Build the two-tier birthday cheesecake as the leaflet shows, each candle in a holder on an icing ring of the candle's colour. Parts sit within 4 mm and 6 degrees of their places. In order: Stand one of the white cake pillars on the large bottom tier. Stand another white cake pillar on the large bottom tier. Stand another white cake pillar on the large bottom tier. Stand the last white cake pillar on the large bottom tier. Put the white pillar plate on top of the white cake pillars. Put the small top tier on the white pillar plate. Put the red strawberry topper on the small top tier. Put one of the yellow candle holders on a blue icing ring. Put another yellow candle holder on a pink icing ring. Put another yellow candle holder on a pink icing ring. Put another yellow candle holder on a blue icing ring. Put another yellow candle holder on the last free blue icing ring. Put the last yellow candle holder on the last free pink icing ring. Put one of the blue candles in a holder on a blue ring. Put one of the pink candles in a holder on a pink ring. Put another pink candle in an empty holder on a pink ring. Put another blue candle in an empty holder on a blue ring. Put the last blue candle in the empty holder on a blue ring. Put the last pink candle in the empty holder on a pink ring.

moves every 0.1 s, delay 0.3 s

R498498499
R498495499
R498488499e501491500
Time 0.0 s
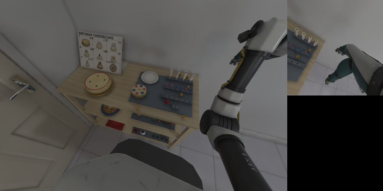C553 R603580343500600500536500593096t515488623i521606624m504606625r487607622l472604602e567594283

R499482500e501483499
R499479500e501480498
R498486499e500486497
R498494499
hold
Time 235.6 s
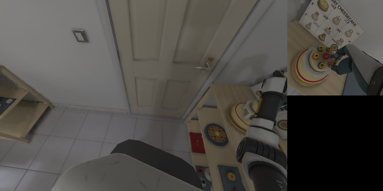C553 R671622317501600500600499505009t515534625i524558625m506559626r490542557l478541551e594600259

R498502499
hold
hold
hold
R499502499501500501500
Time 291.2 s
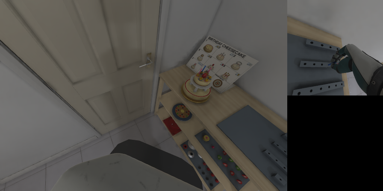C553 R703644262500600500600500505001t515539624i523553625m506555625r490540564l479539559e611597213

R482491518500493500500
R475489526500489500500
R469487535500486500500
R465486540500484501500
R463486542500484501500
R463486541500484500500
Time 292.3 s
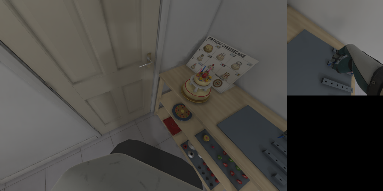C553 R678635290500600500591500542001t515539624i523554625m506555625r490540564l479539559e607603217

R462485539500484500500
R461485538500483500500
R462485539500483501500
R463485540500484501500
R463484542500484500500
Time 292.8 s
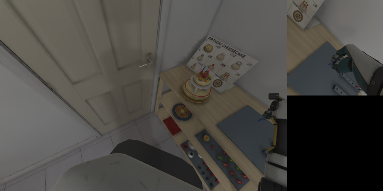C553 R659628311500600500574500567001t515539624i523554625m506555625r490540564l479539559e599609232

R463483543501483500500
R463483542501483500500
R463484541500484500500
R463485540500484500500
R462485540500484501500t500501499
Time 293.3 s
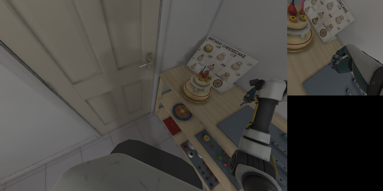C553 R640621332499600500551501586001t515539624i523554625m506555625r490540564l479539559e589610253

R462485540501483500500
R462485540501483500500t500501500
R463485540501484500500
R463486541500484500500
R463488541500484500500
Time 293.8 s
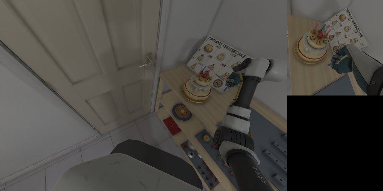C553 R621614353499600499523501597000t515539624i523554625m506555625r490540564l479539559e578602272

R466493536501485500500
R472500529501488500500
R481507519501492500500
R489509510501495500500
R495507503
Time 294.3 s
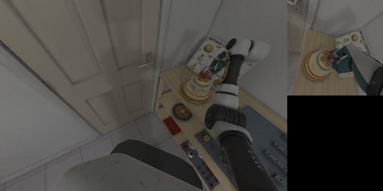C553 R603609374499600499495501600000t515539624i523554625m506555625r490540564l479539559e569587286

hold
hold
hold
hold
hold
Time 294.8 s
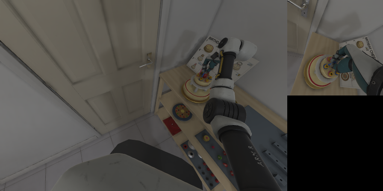C553 R598613380499600499486500599000t515539624i523554625m506555625r490540564l479539559e567583289

hold
R499498498
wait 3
R498498499499508500500
R498498499499516500500
R497498499500520500500
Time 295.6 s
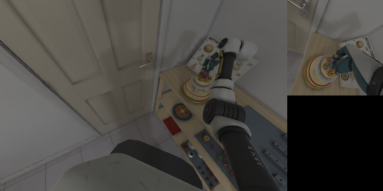C553 R598613379499600500486500599000t515539624i523554625m506555625r490540564l479539559e567583289

R497497498500520500500
R497497498500520500500
R497497498500520500500
R498498498499520500500
R498498499499520500500
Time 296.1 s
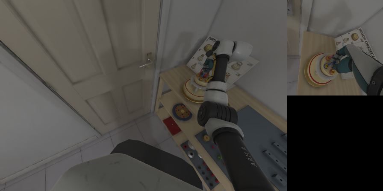C553 R598612379498600499512501599000t515539624i523554625m506555625r490540564l479539559e563587288

R499498500500520500500
R498499500500520500500
R499499500500520500500
R499498500499519500500
R498498500500512499500
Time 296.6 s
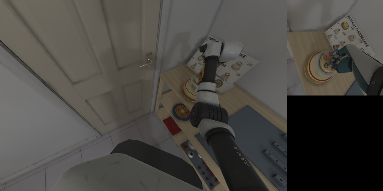C553 R598612379497600500546502589000t515539624i523554625m506555625r490540564l479539559e557589289

R498498499
hold
hold
R499498499499500500500
hold
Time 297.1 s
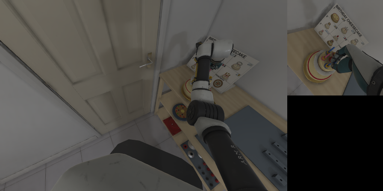C553 R598612379497600500567502574000t515539624i523554625m506555625r490540564l479539559e553587290

R498498500500500500500
R498499499501500499500
R498501498502500498500
R498503498
R499504499501500499500
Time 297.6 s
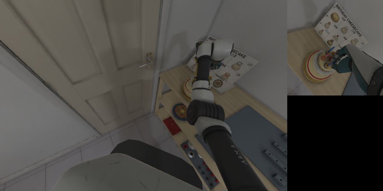C553 R598612379497600500567502574000t515539624i523554625m506555625r490540564l479539559e554587290

R499505499500500499500
R499506499
R498504499
hold
hold
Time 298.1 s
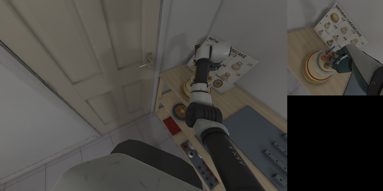C553 R598615379499600502567499574000t515539624i523554625m506555625r490540564l479539559e553590289

hold
R498501500501500499500
R498503501501500498500
R498503501
R498501500500500499500t500499500i500501500m500501500
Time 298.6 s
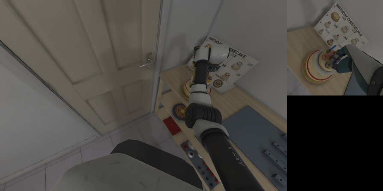C553 R598616379500600501567499574000t515539624i523554625m506555625r490540564l479539559e552590289

R499501499
R499502498
R499502498t500497500i500503500m500503500
R499501499t500494500i500506500m500506500
Rt500494500i500506500r500500501l500500501
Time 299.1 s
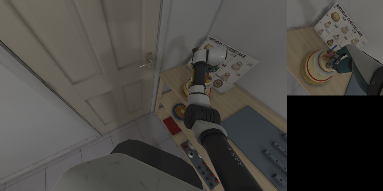C553 R598618379502600502567497574002t515538625i523554625m506556625r490540564l479539559e552591288

R498496499i500505501
R498490499
R498485499m500501500r500500501
R498476499
R498469498
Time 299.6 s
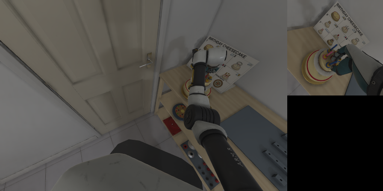C553 R598618379501600502567498574014t515532624i523561625m506561625r490540565l478539559e552592288

R499469499
R499475499
R498486500
hold
hold
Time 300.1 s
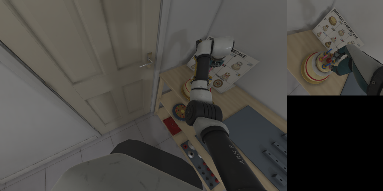C553 R598606379502600502567497574015t515532624i523562626m506562625r490540566l478539560e552588290

R499498499
hold
B500498496
B501494486
B502488472
B503482457
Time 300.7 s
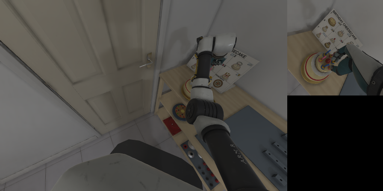C553 R598604379501600502567497574015t515532624i523562626m506562625r490540566l478539560e552586291

B504476445
B504471435
B504469429
B504468425
B504469427
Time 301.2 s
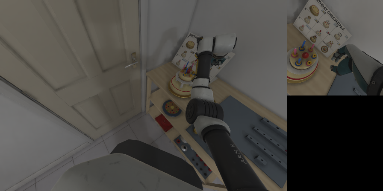C553 R598604378502600502567497574015t515532624i523562626m506562625r490540566l478539560e551586292

B504471433
B503474440
B503479451
B502484463
B502491478
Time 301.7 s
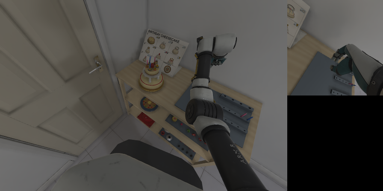C553 R597604378501600502567498574015t515532624i523562626m506562625r490540566l478539560e549586292

hold
hold
hold
hold
hold
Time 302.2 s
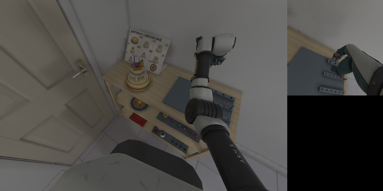C553 R597604379501600502567498574015t515532624i523562626m506562625r490540566l478539560e551586291

hold
hold
hold
hold
hold
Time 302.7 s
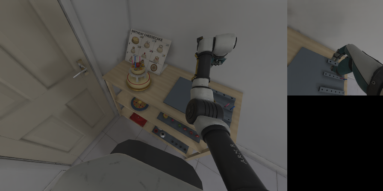C553 R598604379501600502567497574015t515532624i523562626m506562625r490540566l478539560e552586291

R503501496
R509505493500501500500
R517511487
R523516481500502500500
R531522476500503500500
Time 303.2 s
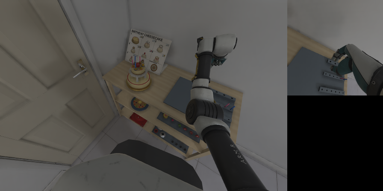C553 R599605378502600502567497574015t515532624i523562626m506562625r490540566l478539560e553586291

R536526473499503500500
R538527472499503500500
R537527471500503500500
R537527471500503500500
R537527471500503500500
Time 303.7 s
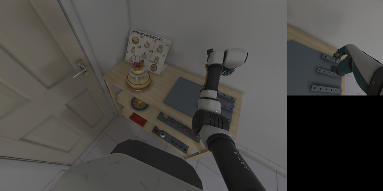C553 R614616367501600501570498571015t515532624i523562626m506562625r490540566l478539560e560595284

R537527472499503500500
R537528473499503500500
R538528473500503500500
R538528473500503500500
R535527476500503500500
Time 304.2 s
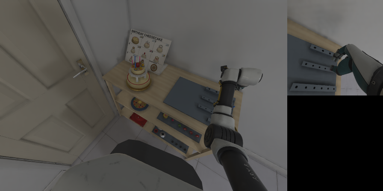C553 R634631353501600500574499568015t515532624i523562626m506562625r490540566l478539560e572604273

R529526480500502500500
R519522486
R509514492500501500500
R502507496
hold
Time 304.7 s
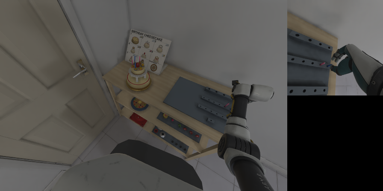C553 R652647342500600500577500564015t515532624i523562626m506562625r490540566l478539560e582606264

hold
hold
R498503500
R498508500
R498513500
R499513500
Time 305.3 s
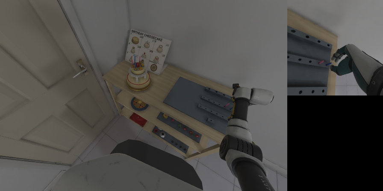C553 R654650340500600500577500564015t515532624i523562626m506562625r490540566l478539560e584606263

R499512500
R499508500
hold
R498500499
hold
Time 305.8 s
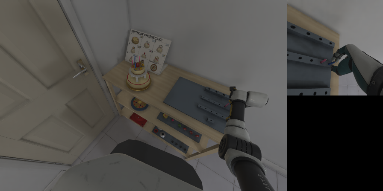C553 R654657340500600500577501564015t515532624i523562626m506562625r490540566l478539560e583606264

Rt500505500i500494500m500495500
hold
Rt500505500i500494500m500495500
Rt500505500i500494500m500495500
Rt500505500i500494500m500495500
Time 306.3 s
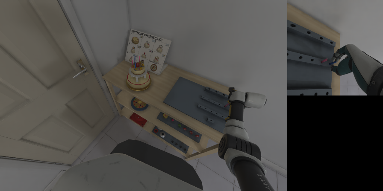C553 R654658341500600500577500564014t515532625i523561626m506562625r490540566l478539560e583606264

Rt500505500m500495500
R499495500t500501500i500497499m500499500
R499491500t500501499r500500499l501500499
R498482500
R498473499
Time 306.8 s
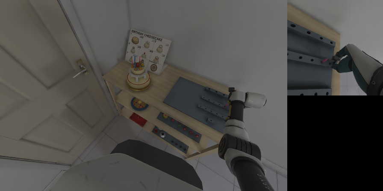C553 R654658341500600500577500564000t516539625i524552626m506554626r490540566l478539560e583606264

R496462502r500500499l500501499
R493454506i501504501
R488450512m500500499
R482452517
R478456522500501500500
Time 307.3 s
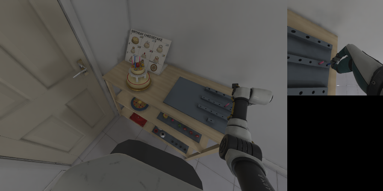C553 R653648341500600500577500564000t515538624i523547625m506554626r490540565l479539559e583606264

R475459525
R476461526
R477464524
R481471520500501500500
R485478515
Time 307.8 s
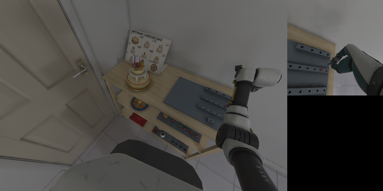C553 R645625351500600500578500563000t515539624i523547625m506555625r490540564l479540558e580599273

R490486509
R495493503
hold
hold
hold
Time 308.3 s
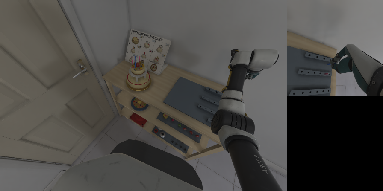C553 R636612360500600500578500562000t515539624i523547625m506555625r490540564l479540558e575590282

B500500501
B500502507
B499507519
B498512533
B498516545
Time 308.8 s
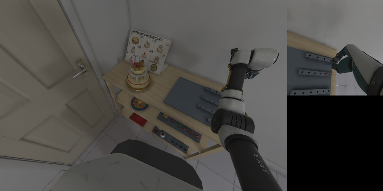C553 R636612360500600500578500562000t515539624i523547625m506555625r490540564l479540558e575590282

B498520555
B497523565
Rt500501500 B496525572
B496526575
B495527576
